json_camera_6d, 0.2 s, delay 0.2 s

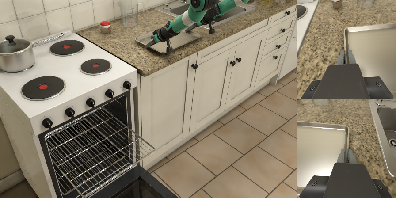R 240 -416 1769, -51 21 83, 74 -39 55, 12. L 0 -291 1601, -50 20 85, 74 -41 53, 12. Base. Camera 1643, 0 -81 -59
{"right": {"position": [0.240, -0.416, 1.769], "rotation": [-0.441, -0.896, -0.040, 0.739, -0.388, 0.550], "gripper": 0.012}, "left": {"position": [0.000, -0.291, 1.601], "rotation": [-0.453, -0.890, -0.055, 0.741, -0.410, 0.532], "gripper": 0.012}, "base": [0.000, 0.000, 0.000]}

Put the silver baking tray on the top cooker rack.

{"right": {"position": [0.234, -0.435, 1.750], "rotation": [-0.450, -0.892, -0.046, 0.738, -0.400, 0.543], "gripper": 0.000}, "left": {"position": [-0.006, -0.309, 1.578], "rotation": [-0.451, -0.891, -0.045, 0.735, -0.399, 0.548], "gripper": 0.000}, "base": [0.000, 0.000, 0.000]}
